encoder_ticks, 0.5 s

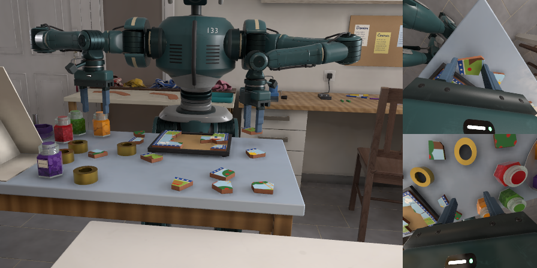R joints 95 80 -93 135 -88 91 69, 310 -298 112, 0 0 -100, -24 -97 0, 61. L joints 90 61 -102 143 -99 83 19, 276 200 60, 0 0 -100, 89 46 0, 56. Torso joints 355. Base. Camera 1405 65 343, -96 -3 -27, -3 100 2
3126,2963,993,3584,1047,3083,2830,61,3077,2747,892,3675,922,2994,2266,56,355,0,0,2048

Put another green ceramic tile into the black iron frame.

3125,2964,993,3584,1046,3082,2829,61,3064,2324,927,3570,952,3004,2196,51,355,0,0,2048
